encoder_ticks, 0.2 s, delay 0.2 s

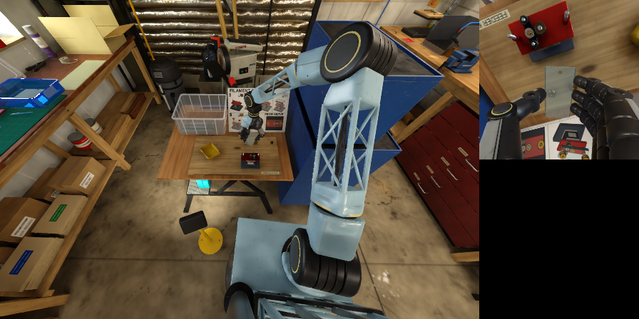R joints 6 45 33 100 -32 46 -31, 710 211 122, -1 0 -100, 27 96 0, 47, tips 0 -36 175, 30 34 178, 0 34 178, -30 34 178. Torso joints 480. Camera 12 211 870, 57 6 -82, 11 -99 0
2112,2560,2422,3182,1681,2566,1692,47,0,-36,175,30,34,178,0,34,178,-30,34,178,480

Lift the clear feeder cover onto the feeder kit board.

2020,2587,2288,3125,1786,2531,2069,31,0,-21,171,30,26,176,0,23,176,-30,24,176,480
